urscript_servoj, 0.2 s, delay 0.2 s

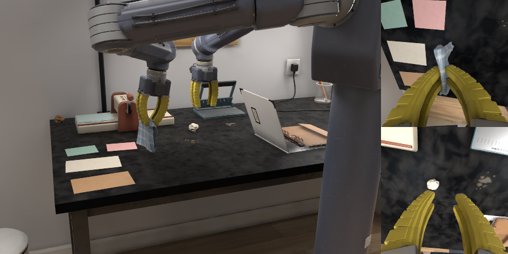R joints 89 14 -116 78 116 -75 105, 644 -51 865, 0 0 -100, -35 -94 0, 45. L joints 78 46 -99 107 100 -101 78, 555 294 878, 6 17 -98, -29 -94 -18, 3. Camera -435 1034 1256, 70 -65 -30, -68 -73 0
servoj([1.5501, 0.2400, -2.0244, 1.3619, 2.0229, -1.3142, 1.8366]) # right
rq_move(150) # right
servoj([1.3631, 0.8031, -1.7212, 1.8650, 1.7538, -1.7576, 1.3664]) # left
rq_move(249) # left

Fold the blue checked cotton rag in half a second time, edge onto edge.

servoj([1.5506, 0.2392, -2.0248, 1.3622, 2.0230, -1.3148, 1.8376]) # right
rq_move(153) # right
servoj([1.3633, 0.6391, -1.8869, 1.8577, 1.6589, -1.9428, 1.6751]) # left
rq_move(245) # left
